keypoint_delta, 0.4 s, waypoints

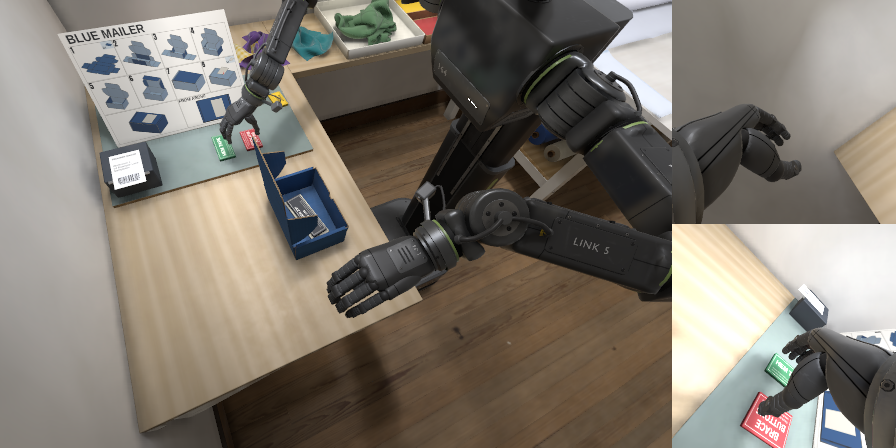R -205 720 679, 1 100 0, -89 1 -45, 71, tips 13 -2 105, 18 82 105, 3 81 106, -10 82 102, -23 82 89. L 55 423 136, -46 86 -21, 78 51 36, 31, tips 13 -18 104, 18 -62 105, 3 -61 105, -11 -62 102, -23 -63 92. Base. Camera 1597, 8 87 48, 100 -9 0

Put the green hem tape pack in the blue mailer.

R422521516503500502494499500t500499500i500499500m500500500r500499500l500500500 L500500500503503501496498498t500500500i500500500m500499500r500500500l500500500 B500500500
